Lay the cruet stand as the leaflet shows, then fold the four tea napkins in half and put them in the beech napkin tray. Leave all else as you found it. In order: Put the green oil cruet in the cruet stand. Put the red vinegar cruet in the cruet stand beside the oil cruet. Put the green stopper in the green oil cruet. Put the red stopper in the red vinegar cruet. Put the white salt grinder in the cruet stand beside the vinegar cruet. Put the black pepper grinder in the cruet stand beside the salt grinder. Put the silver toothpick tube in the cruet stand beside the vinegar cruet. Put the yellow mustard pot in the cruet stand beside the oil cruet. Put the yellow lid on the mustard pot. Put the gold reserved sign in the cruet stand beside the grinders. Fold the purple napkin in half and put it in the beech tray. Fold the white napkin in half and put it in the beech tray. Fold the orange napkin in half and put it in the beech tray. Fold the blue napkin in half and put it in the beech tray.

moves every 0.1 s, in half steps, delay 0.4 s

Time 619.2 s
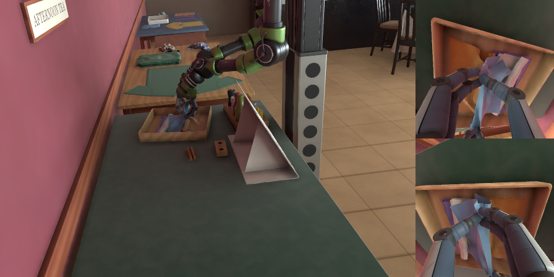C525 R467664710485599499599515495000t500486644i512498644m488497645e571579727 L466661662484599499401484496000t500499643i512484644m488489647e555583611

R515518498501502488500 L513520498501500488500
R517516499500502485500 L515520498500502485500
R518516497501502484500 L514520496501502484500
R518514497501502482500 L514520496501504482500
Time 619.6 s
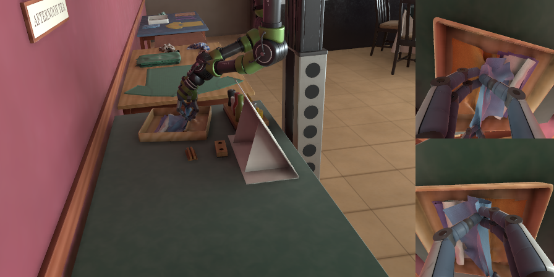C525 R468668709488599499599512495000t500486644i512498644m488497645e569579727 L467664662488599499401488496000t500499643i512484644m488489647e555583612

R518512497501502482500 L514518496501502482500
R515508498500502485500 L511512497500502485500
R511504499501502490500 L509508498
hold
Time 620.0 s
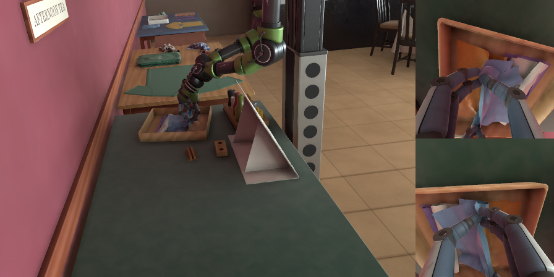C525 R471671709496600499600504494000t500486644i512498644m488497645e567580726 L469667662495600500400495496000t500499643i512484644m488489647e553583613

L502500499501500498500
R502498499500500500500
R502498501
hold
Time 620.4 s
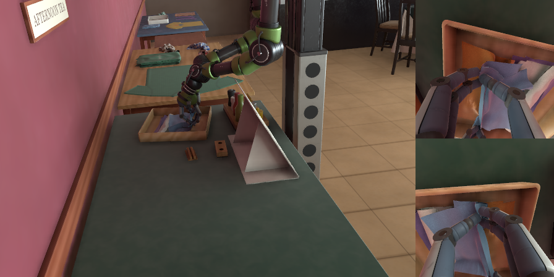C525 R473673709504600500600496493000t500486644i512498644m488497645e565581726 L471670661504600500400504497000t500499643i512484644m488489647e551583614

hold
hold
R506500500501502496500 L504502499499502496500
R513502500501504490500 L507504498500504492500
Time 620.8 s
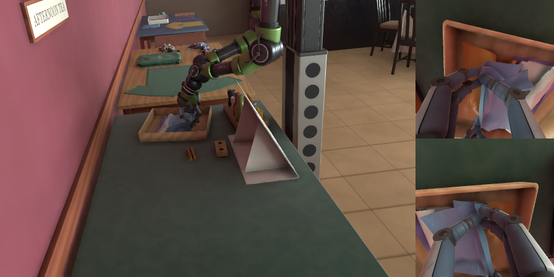C525 R473673709505600500600495493000t500486644i512498644m488497645e565581726 L471670661505600500400505497000t500499643i512484644m488489647e551583614

R519504499501506484500 L509508498501508484500
R525504499500508477500 L509512498500510477500
R528504498500512473500 L509514498500512473500
R530502498498514470500 L509514498498512470500
R532500497498516470500 L509512498498514470500
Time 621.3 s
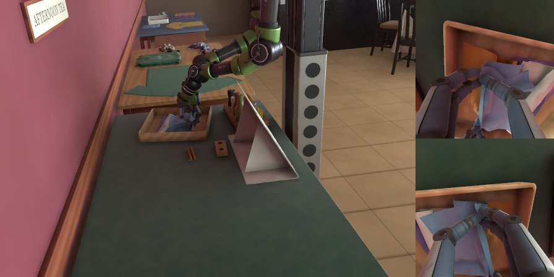C525 R474673709508600500599492492000t500486644i512498644m488497645e564581726 L472671661507600500400507499000t500499643i512484644m488489647e551583615

R534500498498516470500 L509510498498516470500
R530498496497514474500 L509508498497514474500
R523498499498512479500 L506506500498512479500
R515498498
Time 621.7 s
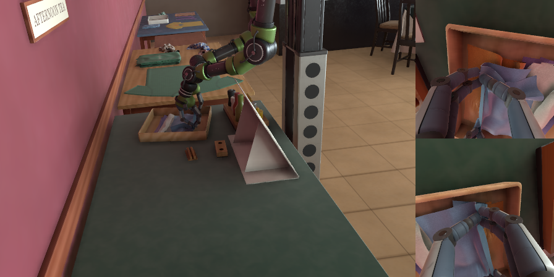C525 R479673708522598499597478486000t500486644i512498644m488497645e561581725 L473673661522598499403522505000t500499643i512484644m488489647e546582617

hold
L502500499501502498500
L502498499
hold
